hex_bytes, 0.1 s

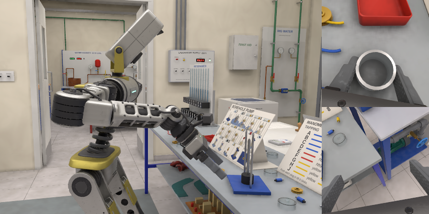R 177 289 819, 71 69 -9, -13 0 -99, 110. L 206 454 1834, 72 70 2, 3 0 -100, 57. Base. Camera 476, 0 13 99, 100 -1 0

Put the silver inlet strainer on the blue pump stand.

80080080080080080000081D8017DF8008008008DF800800800
